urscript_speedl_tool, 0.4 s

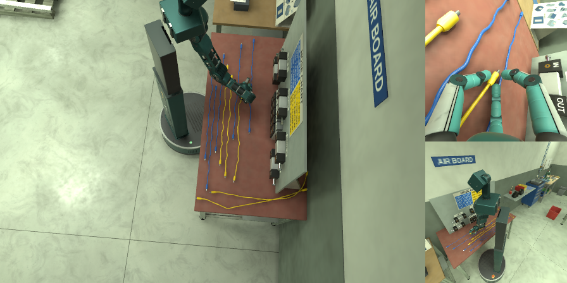R 296 2101 1096, 32 55 77, 90 -42 -8, 23, tips 0 -20 152, 18 10 152, -17 10 152. Base. Camera 2122, 3 95 30, 100 -3 0

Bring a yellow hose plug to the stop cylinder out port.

speedl(in_tool([0.001, 0.000, 0.001, 0.00, 0.00, 0.00]), a=5)
rq_move(228)
set_thumb([0.000, 0.013, 0.000])
set_index([-0.010, -0.007, 0.000])
set_middle([0.012, -0.006, 0.001])
set_base([0.000, 0.000, 0.000])
